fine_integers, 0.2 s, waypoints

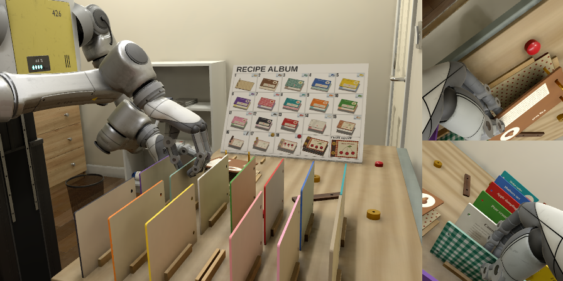R 594 -158 955, 1 0 -100, 100 9 1, 14, tips 16 34 134, 25 65 135, 7 64 135, -12 65 131. L 558 10 903, 100 1 -2, 2 7 100, 2, tips 16 -38 135, 25 -57 136, 6 -55 134, -11 -53 131. Base. Camera 912 -821 1198, -36 90 -25, 93 36 -4
59397,-15787,95490,21202,23102,63,1391,1592,3438,13383,2474,6466,13550,663,6433,13535,-1177,6535,13118,55785,1041,90270,11634,12637,11573,172,1645,-3805,13455,2524,-5680,13584,604,-5513,13396,-1142,-5275,13131,0,0,0

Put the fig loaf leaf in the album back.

59444,-15774,95440,21205,23107,60,673,1583,3683,13432,2473,5960,13549,662,5927,13535,-1178,6026,13118,55628,872,89727,12883,13942,10756,421,1646,-3608,13455,2523,-5881,13585,604,-5714,13400,-1142,-5476,13135,-5,4,2
